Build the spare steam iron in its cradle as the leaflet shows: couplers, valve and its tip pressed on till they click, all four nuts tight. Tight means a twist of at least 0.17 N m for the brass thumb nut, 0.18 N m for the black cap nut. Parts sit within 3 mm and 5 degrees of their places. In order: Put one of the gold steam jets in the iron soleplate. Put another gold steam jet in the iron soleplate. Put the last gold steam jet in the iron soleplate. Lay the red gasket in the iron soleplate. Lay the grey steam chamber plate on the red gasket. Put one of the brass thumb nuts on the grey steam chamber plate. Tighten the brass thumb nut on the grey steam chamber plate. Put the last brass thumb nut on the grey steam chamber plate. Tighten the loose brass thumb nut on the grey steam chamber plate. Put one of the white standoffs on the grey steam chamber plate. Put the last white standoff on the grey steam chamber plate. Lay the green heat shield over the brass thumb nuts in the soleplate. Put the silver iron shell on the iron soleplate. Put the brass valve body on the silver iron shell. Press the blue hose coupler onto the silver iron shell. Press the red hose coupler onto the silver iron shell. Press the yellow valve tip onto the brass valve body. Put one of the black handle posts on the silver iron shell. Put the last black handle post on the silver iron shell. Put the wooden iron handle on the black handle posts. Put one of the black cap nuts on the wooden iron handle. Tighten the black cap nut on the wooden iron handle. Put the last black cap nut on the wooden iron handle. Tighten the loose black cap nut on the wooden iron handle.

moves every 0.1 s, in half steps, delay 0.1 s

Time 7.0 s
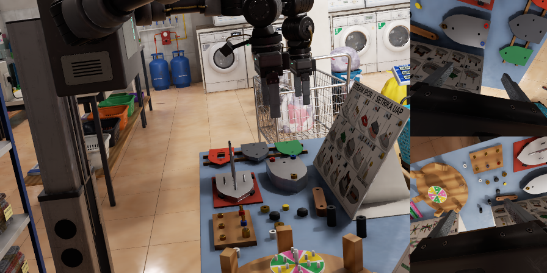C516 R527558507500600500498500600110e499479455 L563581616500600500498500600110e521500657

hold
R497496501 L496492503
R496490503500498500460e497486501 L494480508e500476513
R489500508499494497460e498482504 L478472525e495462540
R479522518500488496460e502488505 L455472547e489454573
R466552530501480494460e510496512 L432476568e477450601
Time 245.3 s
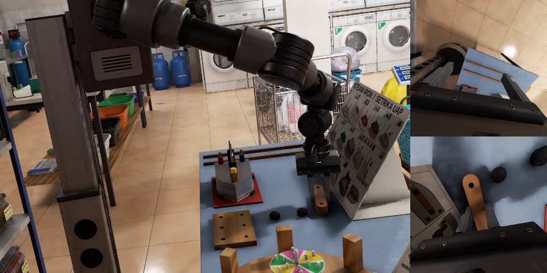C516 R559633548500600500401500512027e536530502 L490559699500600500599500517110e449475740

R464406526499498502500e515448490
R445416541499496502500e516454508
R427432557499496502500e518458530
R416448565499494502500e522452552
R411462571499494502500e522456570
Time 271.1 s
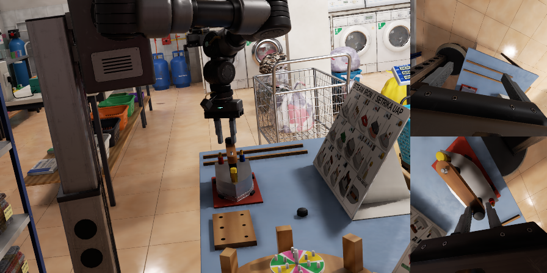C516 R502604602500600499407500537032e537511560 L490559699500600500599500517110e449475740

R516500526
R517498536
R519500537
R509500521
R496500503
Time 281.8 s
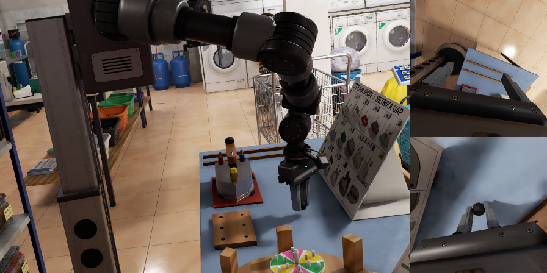C516 R543630536500600500431500428027e536520489 L490559699500600500599500517110e449476740

R433418537500472500500
R419430543499466502500
R411438546499462502500
R411446553499460502500
R415450564499460502500
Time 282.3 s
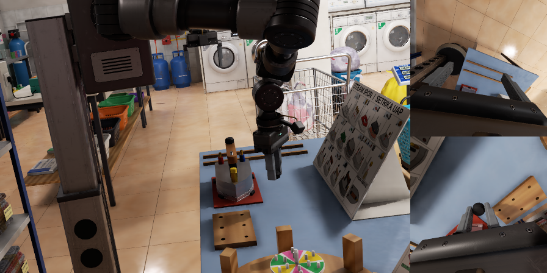C516 R527610544500600501450501413027e540508494 L490559699500600500599500517110e449476740

R425454578500460500500
R434460587500460500500e518476634
R444470597499460502500
R455478598499464502500
R464488585500470500500
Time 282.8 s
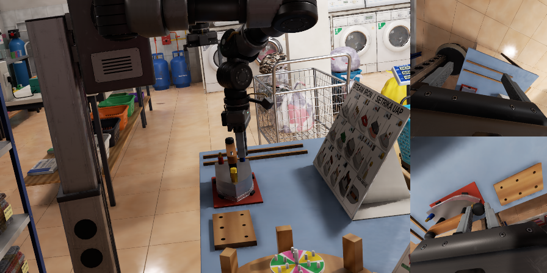C516 R510600564500600501482501402027e545503522 L490559699500600500599500517110e449476740

R473496565500478500500
R481508535500486500500
R492516516
hold
R500506500
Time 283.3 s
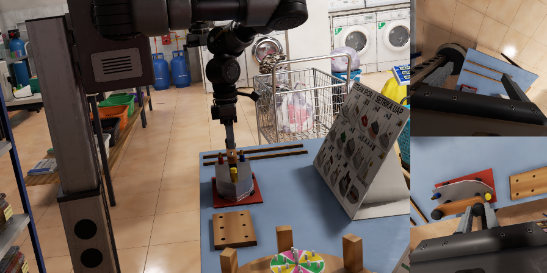C516 R504600578500600500499500400027e543505540 L490559699500600500599500517110e449476740

R500500500
hold
hold
R500502500
R499506502
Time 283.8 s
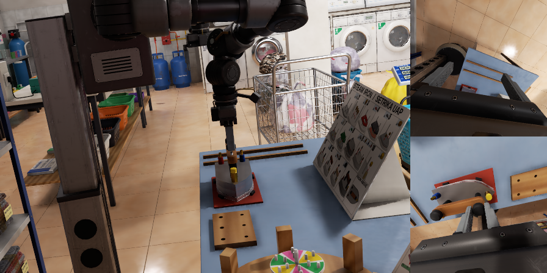C516 R504601578500600500499500400027e543505540 L490559699500600500599500517110e449476740

R499510502
R497512501
R497512501
R499512502
R500510500
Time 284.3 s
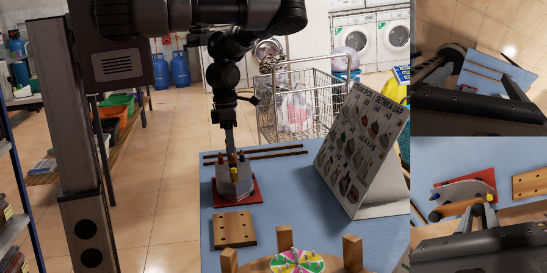C516 R504603579500600500499500400027e543507541 L490559699500600500599500517110e449476740

R500500500
hold
hold
hold
hold
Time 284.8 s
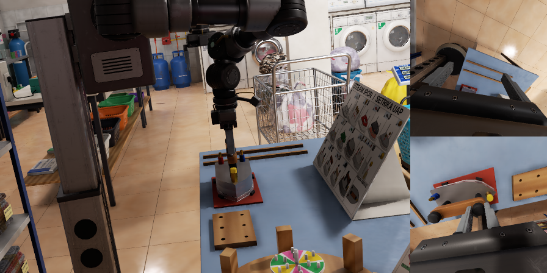C516 R504603579500600500499500400027e543508541 L490559699500600500599500517110e449476740

hold
R500500500500542500500
R500500500500578500514
R500500500500568500505
hold
hold
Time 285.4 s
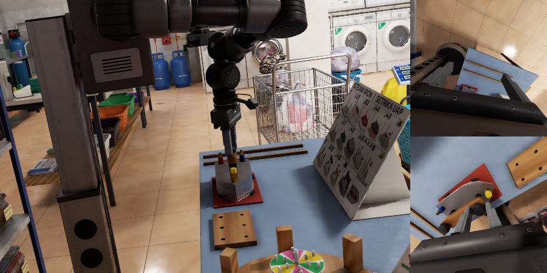C516 R504603579500600500463500407032e543509540 L490559699500600500599500517110e449476740

R497500501
R486500502
R477500501
R489500494
R511502488500500500500
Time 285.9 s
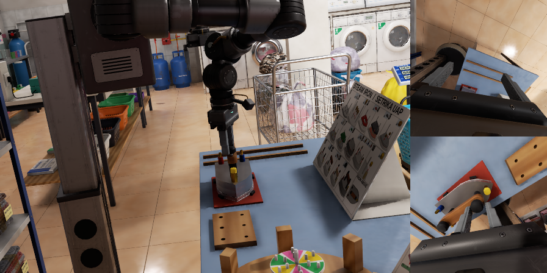C516 R501603579500600500462500407032e542509542 L490559699500600500599500517110e449476740

R530502482
R535500480
R530498495
R516498508
R494498520
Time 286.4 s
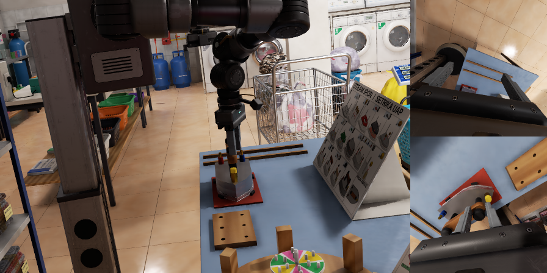C516 R507603577500600500462500407032e543508536 L490559699500600500599500517110e449476740

R475498518
R463500519
R464498517
R473500504e495500522
R485500490
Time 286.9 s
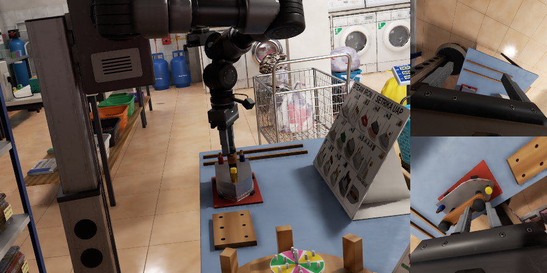C516 R501603580500600500462500407032e542509543 L490559699500600500599500517110e449476740

R506500480
R522500480
R535500480
R534500482
R529500492
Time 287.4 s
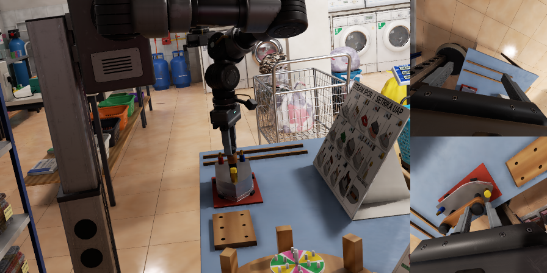C516 R504603578500600501462501407032e543509539 L490559699500600500599500517110e449476740

R516500508
R496500516
R477500517
R467500516
R465500515
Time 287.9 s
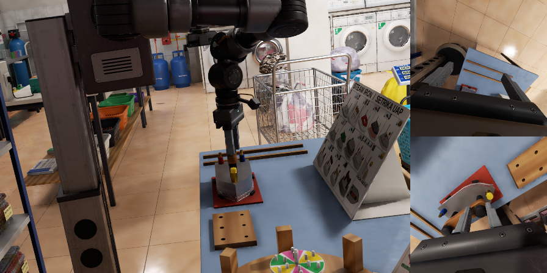C516 R505603579500600500462500407032e543508539 L490559699500600500599500517110e449476740

R471500503
R483500489
R506500480
R525500482
R536500478
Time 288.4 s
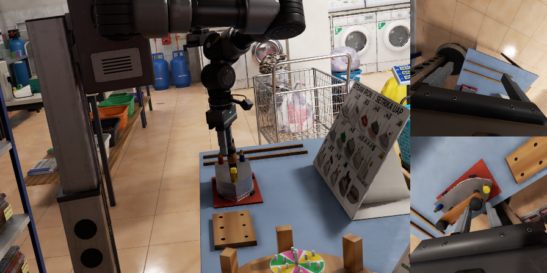C516 R501603579500600501462501407033e542510542 L490559699500600500599500517110e449476740

R536502478
R526502493
R514504507
R495502518
R476502519
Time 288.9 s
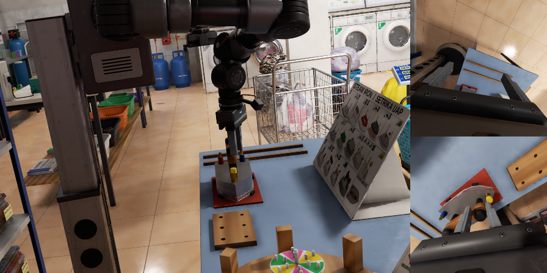C516 R507604577500600500462500407032e543509536 L490559698500600500599500517110e449476740

R465500520
R463498519
R472498506
R486498493e501496503
R505498482
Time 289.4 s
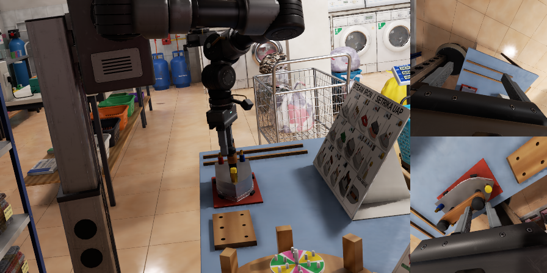C516 R500604580500600500462500407032e542510544 L490559699500600500599500517110e449476740

R524498481
R533500481
R534500482
R526500493
R514500507
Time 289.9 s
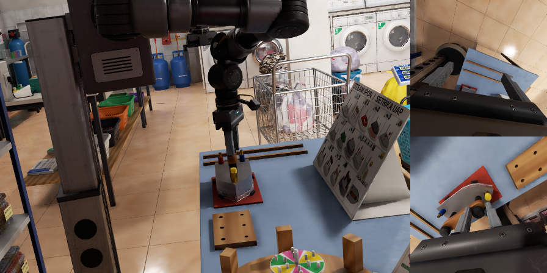C516 R506603577500600500462500407032e543509537 L490559699500600500599500517110e449476740

R495500518
R477500517
R467500516
R464500517
R472500506
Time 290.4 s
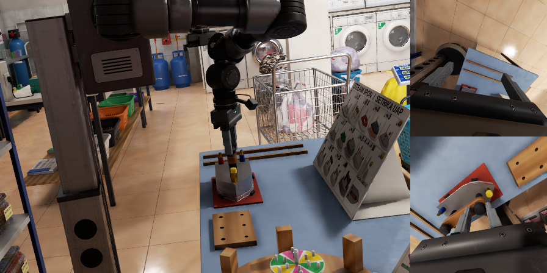C516 R503603579500600500462500407032e543509541 L490559699500600500599500517110e449476740

R484502492
R506502480
R524502481
R535500480
R535500480
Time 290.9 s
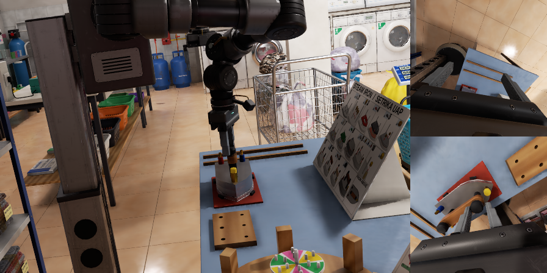C516 R503604578500600500462500407032e543510540 L490559699500600500599500517110e449476740

R526500493
R514500507
R494498520
R476498519
R466500518
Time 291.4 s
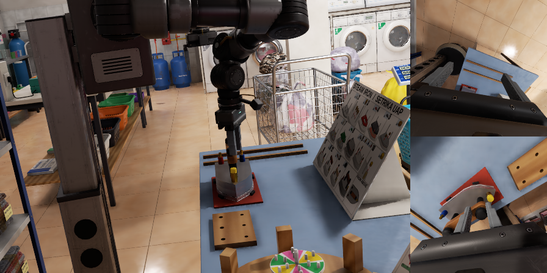C516 R506604578500600500462500407033e543509537 L490559699500600500599500517110e449476740

R464500517
R473500504e495500522
R484500492
R505500482
R522500480
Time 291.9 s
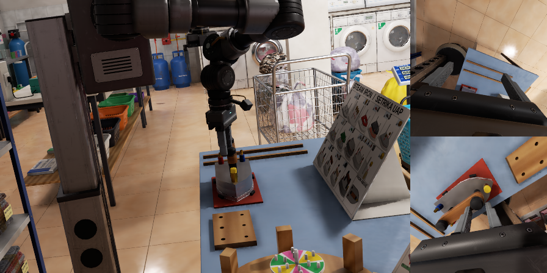C516 R500604579500600500462500407032e542510544 L490559699500600500599500517110e449476740

R535500480
R535502480
R524502483
hold
hold
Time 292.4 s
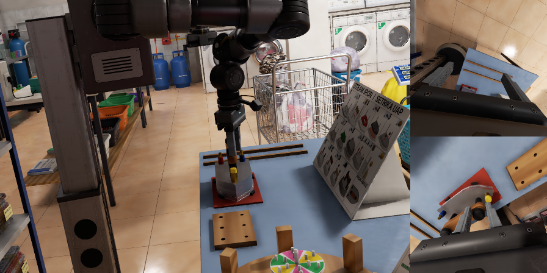C516 R507604576500600501462501407032e544509536 L490559699500600500599500517110e449476740

hold
R503500506
R503500515
R492500520
R475500518
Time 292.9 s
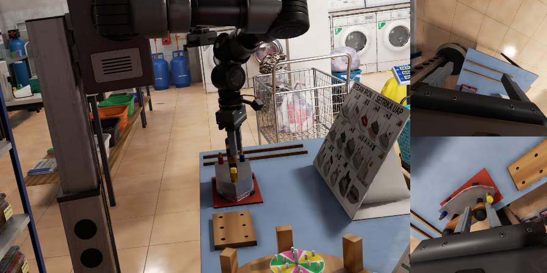C516 R507604578500600500462500407032e543509536 L490559699500600500599500517110e449476740

R464500517
R464500517
R473500504
R485500490
R506500480
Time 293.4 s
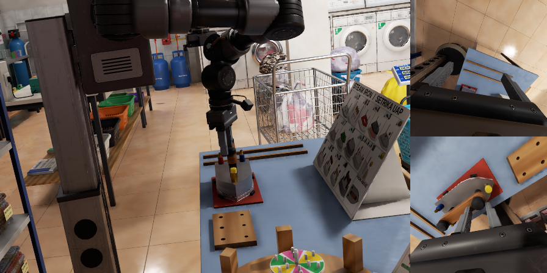C516 R500604580500600500462500407032e542510544 L490559699500600500599500517110e449476740

R525500479
R538500479
R537500481
R528500494
R514498507
